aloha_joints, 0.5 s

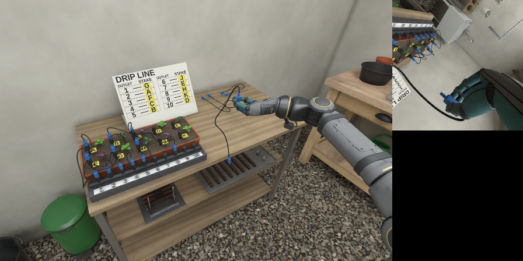R joints 40 14 30 74 76 57 -171, 612 19 1214, 99 13 -7, -13 99 0, 8, tips 13 29 105, 17 50 105, 4 50 105. Torso joints 416. Base. Camera 153 366 1544, 71 -31 -63, -40 -92 0
[0.700, 0.247, 0.521, 1.284, 1.335, 0.989, -2.977, 0.10, 0.013, 0.029, 0.105, 0.017, 0.050, 0.105, 0.004, 0.050, 0.105, 0.416, 0.000, 0.000, 0.000]

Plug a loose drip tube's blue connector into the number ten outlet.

[1.173, 0.401, 1.234, 1.427, 1.090, 0.756, -3.003, 0.00, 0.014, 0.046, 0.099, 0.017, 0.038, 0.101, 0.004, 0.044, 0.102, 0.417, 0.000, 0.000, 0.000]
